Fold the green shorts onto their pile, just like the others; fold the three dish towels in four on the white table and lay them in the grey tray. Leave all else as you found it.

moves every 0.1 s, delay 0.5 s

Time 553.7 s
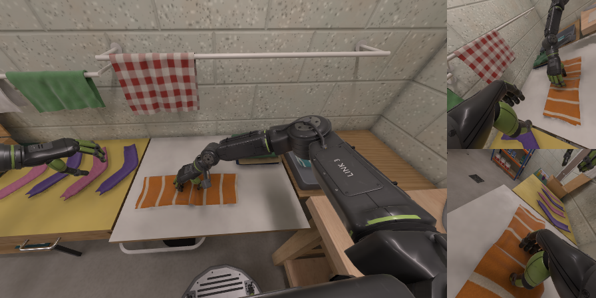C545 R465644334499600501400499496057t514510624i521582625m504582625r487581622l473583610e555561321 L398594326523594524433534433045t515483624i521423626m504423626r487422621l472420610e367556225 E492545

Rt499498501i500496500r500494500l500493500
R503504499t499496501r500495500
Rt499496502m500499501l500497500
Rt499495502i500499501r500498500
Ri500500501r500498500l500498500
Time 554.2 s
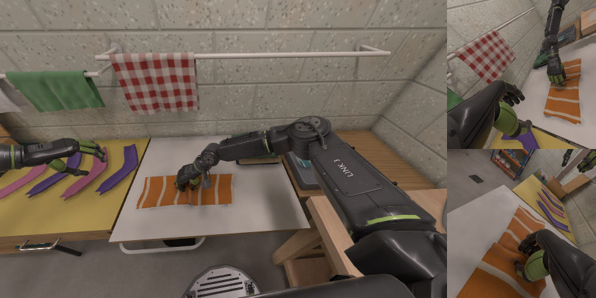C545 R465644334499600501400499496023t517534621i521571624m504573624r487573622l473576609e555562321 L398594326523594524433534433045t515483624i521423626m504423626r487422621l472420610e367556225 E492545

Rm500499500r500498500l500498500
R504505499i500499500r500498500l500498500
Rm500499500r500498500l500498500
Rt500497501m500499500
Rt500503499i500496499m500497500
R504504499t501510497i500492498m500495499
Rt501514496i500490498m500495499
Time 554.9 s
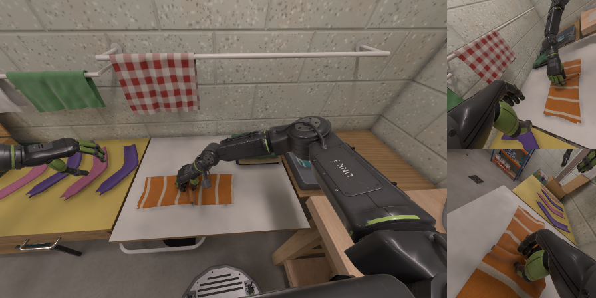C545 R465644334498600501400498496024t516531623i521569625m504571625r487567622l473569609e555562321 L398594326523594524433534433045t515483624i521423626m504423626r487422621l472420610e367556226 E492545

Rt501513496m500496499r500499500l500499500
Ri500494499m500497499r500498500l500498500
Rt500507498m500497500r500497500l500497500
R503503498i499495499
Ri499495499m500497500l500498500
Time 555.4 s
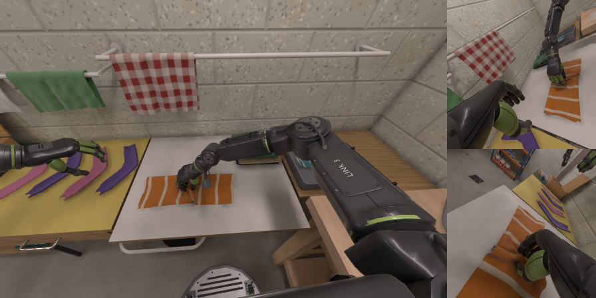C545 R465644335499600501400499496015t516536622i521565624m504566624r487564622l473566610e555562321 L398594326523594524433534433045t515483624i521423626m504423626r487422621l472420610e367556226 E492545

R503504498t501508498i500494499m500497500r500498500l500498500
Rt501508497
Ri500493498m500497499r500498500l500498500
R503504498t501509496m500497499r500498500
R503503498t501509497i500493498
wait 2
R503504498t501510496i499492498m500496499l500499500
hold
Rr500499500
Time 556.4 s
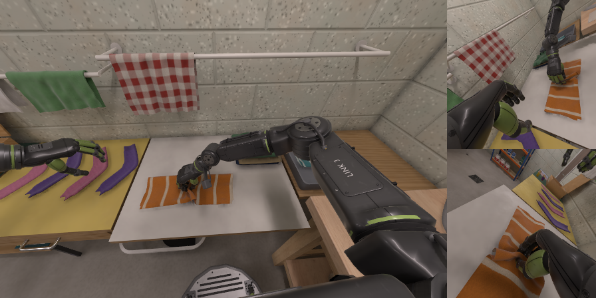C545 R465644334499600501400499496004t516542621i521560624m504561624r487559621l473561609e555562321 L398594326523594524433534433045t515483624i521423626m504423626r487422621l472420610e367556225 E492545

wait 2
R503500499
R503495499
R502490499500500499500i500491498l500499500
R501486499500500499500t501510496r500499500
R501484498m501497499
R502484498t501511496i500491497m501497499
R502483499m500497499r500499500l500499500
R501484499
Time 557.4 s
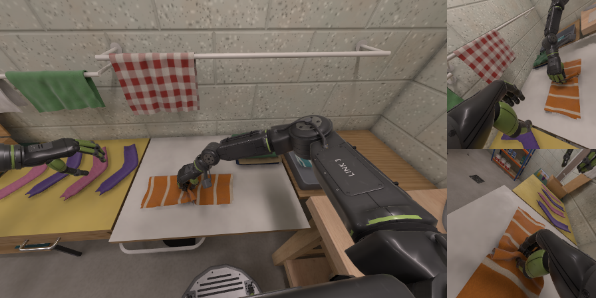C545 R466643334499600500400499496003t516542621i520560625m504560624r487558621l473560609e556561321 L398594326523594524433534433045t515483624i521423626m504423626r487422621l472420610e367556225 E492545

R501484499499500499500m500496499r500499500
R501485499e498490500 Le500501500
R501486499i499490497r500499500l499499500
R501489498t501511496
R501493499l500499500
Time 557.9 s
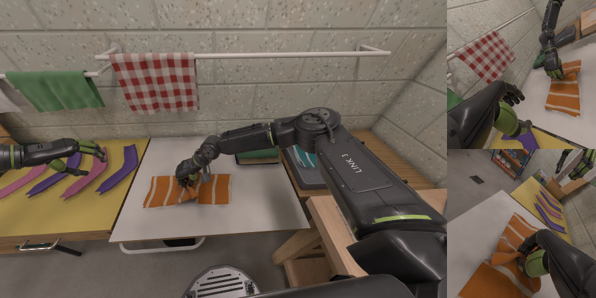C545 R466635334500600501400500496001t516543621i521560625m504559624r487557622l473558609e557556321 L398594326523594524433534433045t515483624i521423626m504423626r487422621l472420610e367556225 E492545

Rt501512496m500496499r500499500
hold
Ri500489496r500498500l500499500
Rt502513495m500495498
R501497499l500499500
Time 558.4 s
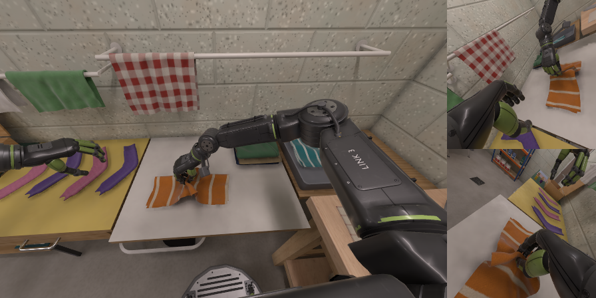C545 R466628334501600500400501496001t516543622i521559625m504559624r487556622l472557609e557551321 L398594326523594524433534433045t515483624i521423626m504423626r487422621l472420610e367556225 E492545

R502491499
R502484500500500501500i499488496l500499500
R503480500
R503477501500501501500
R502476501e505486498
R502475500500501501500m501495498r500499500e504485498
R503474501500501502500e506487498
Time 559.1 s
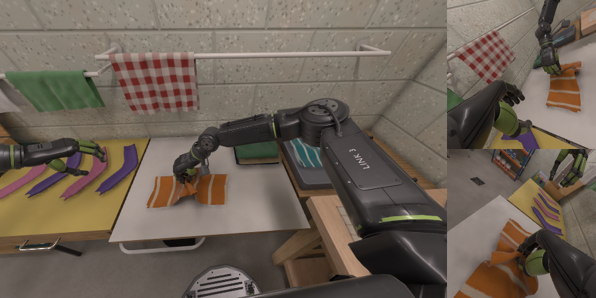C545 R466626334501600500400501496001t516543622i522560626m504558625r487554622l473556609e558550321 L398594326523594524433534433045t515483624i521423626m504423626r487422621l472420610e367556225 E492545

R503473501
R503474500500500501500
R502473500500501501500t501514494
R502474501500501501500
R503475501500501501500
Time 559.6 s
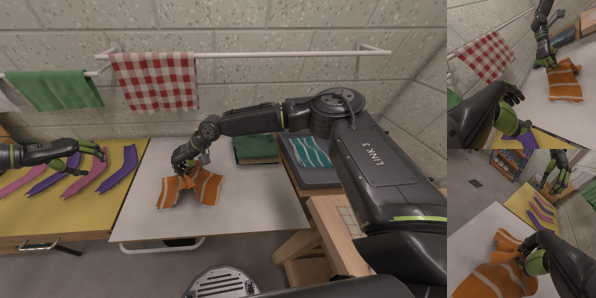C545 R467615334499600500400499497001t516543622i522560626m504558625r487554622l473555609e561544321 L398594326523594524433534433045t515483624i521423626m504423626r487422621l472420610e367556225 E492545

R503477501
R503479500500501501500e503489497
R502480501
R502485500500500501500
R501492499
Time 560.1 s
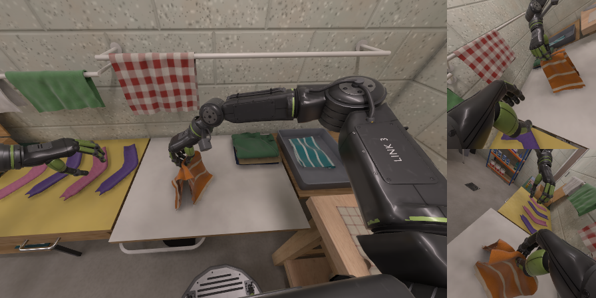C545 R467601335497600500400497498001t516543622i522560626m504558625r487553622l473555609e564538319 L398594326523594524433534433045t515483624i521423626m504423626r487422621l472420610e367556225 E492545

R501497499
hold
hold
hold
hold
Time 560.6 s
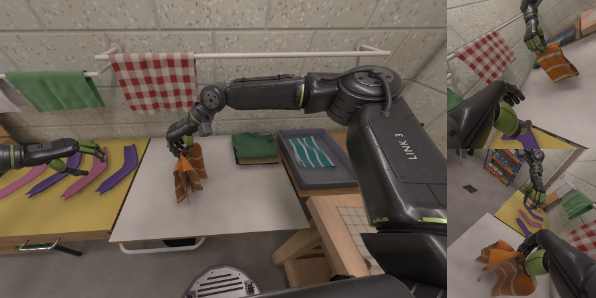C545 R468591336495600500400495499001t516543622i522560626m504558625r487553622l473555609e566534318 L398594326523594524433534433045t515483624i521423626m504423626r487422621l472420610e367556225 E492545

hold
hold
hold
hold
hold
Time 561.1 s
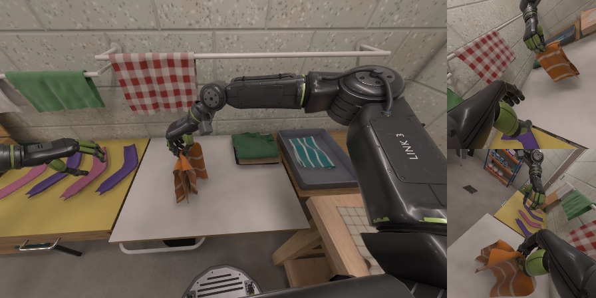C545 R468590336495600500400495499001t516543622i522560626m504558625r487553622l473555609e566534318 L398594326523594524433534433045t515483624i521423626m504423626r487422621l472420610e367556225 E492545

hold
hold
hold
hold
hold
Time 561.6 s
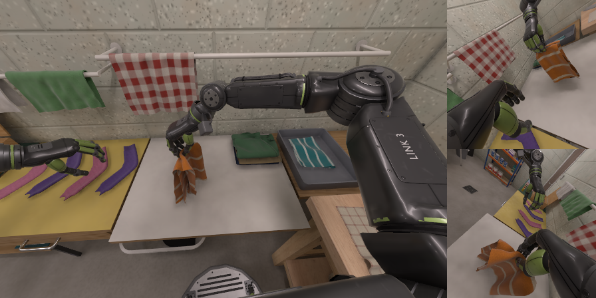C545 R468590336495600500400495499001t516543622i522560626m504558625r487553622l473555609e566534318 L398594326523594524433534433045t515483624i521423626m504423626r487422621l472420610e367556225 E492545

hold
hold
hold
hold
hold
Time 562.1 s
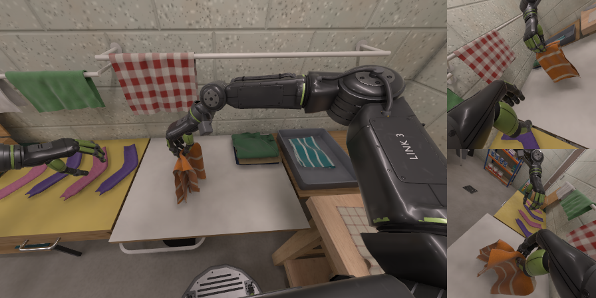C545 R468591336495600500400495499001t516543622i522560626m504558625r487553622l473555609e566534318 L398594326523594524433534433045t515483624i521423626m504423626r487422621l472420610e367556225 E492545

hold
R504498500501505500500
R506497500501510500500
R508495500500512500500
R508495500500513500500
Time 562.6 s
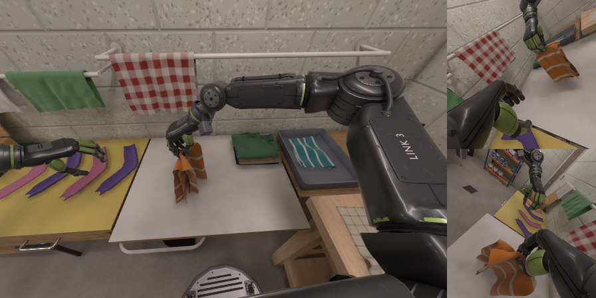C545 R468591336495600500400495499001t516543622i522560626m504558625r487553622l473555609e566534318 L398594326523594524433534433045t515483624i521423626m504423626r487422621l472420610e367556225 E492545

R508495500500515500500e502477491
R508495500500516500500e499473489
R509495500500516500500e497472487
R509496500500517500500e494471486
R509496500500518500500
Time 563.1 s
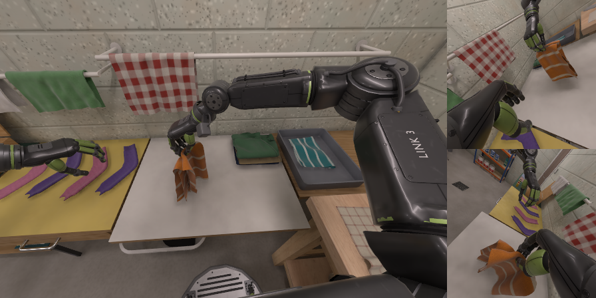C545 R470590336495600501401495511001t516543622i522560626m504558625r487553622l473555609e568529316 L398594326523594524433534433045t515483624i521423626m504423626r487422621l472420610e367556225 E492545

R509496500500518499500
R509497500500519499500e493483490
R509497499500519500500e495489493
R509497499500519500500m500494498
R508498499500520499500
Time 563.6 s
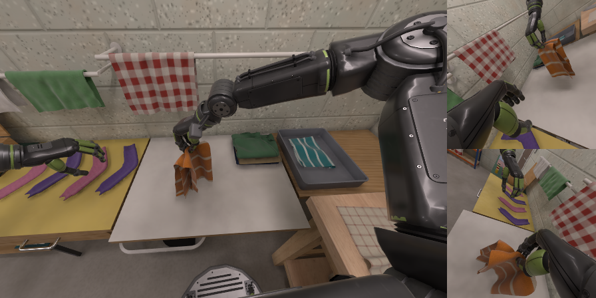C545 R474588337496600502408495539001t516543622i522559626m504558625r487553622l473555609e568515310 L398594326523594524433534433045t515483624i521423626m504423626r487422621l472420610e367556225 E492545

R508499499500520499500
R508499498500520500500
R508499499499519500500e492498498
R508499498499518500500e495503503
R507500498499518500500e496507506
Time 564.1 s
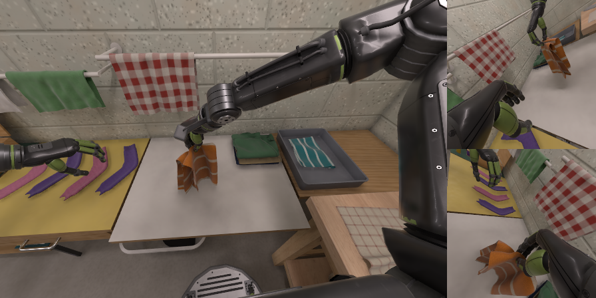C545 R478587338497600503427496568001t515543622i522559626m504558625r487553622l473555609e564505304 L398594326523594524433534433045t515483624i521423626m504423626r487422621l472420610e367556225 E492545

R506499498499518500500e495508507
R506499498499517499500e495509508
R506499498500515499500e495510508
R505499498500514500500e495511508
R505499498499514500500l500499500e495511508
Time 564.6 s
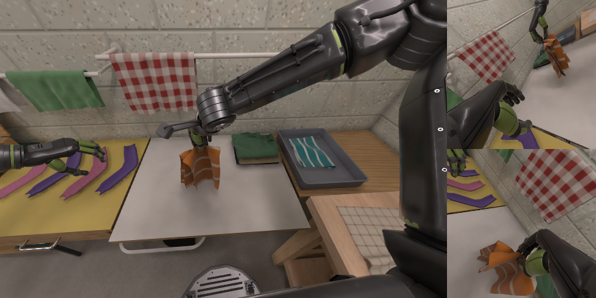C545 R482587337499600503455497589001t514543622i522559626m504558625r487553622l473555609e561503303 L398594326523594524433534433045t515483624i521423626m504423626r487422621l472420610e367556225 E492545

R505499498499513500500
R504499498499511500500
R503499498
R502499499500502499500
R502499499
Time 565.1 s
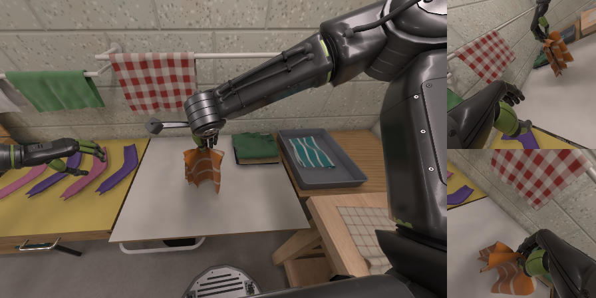C545 R484586337500600502484498599000t514543622i522559626m504558625r487553622l473555609e559508307 L398594326523594524433534433045t515483624i521423626m504423626r487422621l472420610e367556225 E492545

R501499499500500500500
hold
hold
hold
hold
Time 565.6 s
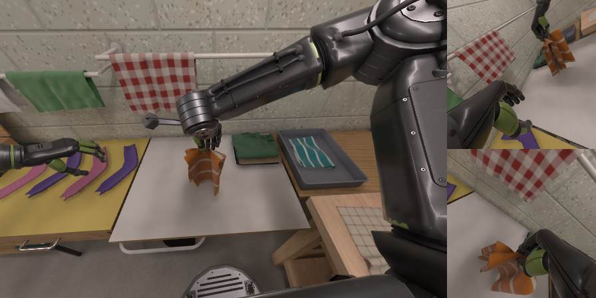C545 R486587336501600500500500600000t514543622i522559626m504558626r487553622l473554609e557509308 L398594326523594524433534433045t515483624i521423626m504423626r487422621l472420610e367556225 E492545

hold
hold
hold
hold
hold
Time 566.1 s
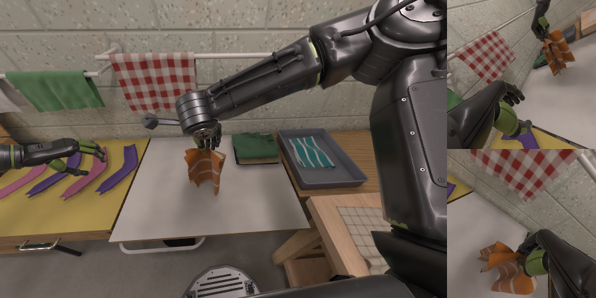C545 R485587336501600500500500600000t514543622i522559626m504558626r487553622l473554609e557509308 L398594326523594524433534433045t515483624i521423626m504423626r487422621l472420610e367556225 E492545

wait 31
R502500492500497501500t503517493i499487495m500493497
R502501483500493501500t504519492i498486495
R502502474500492501500t504519491
R501504467499491501500t504520491m500492496r501499500
R501507462499492500500i500485494e497496497
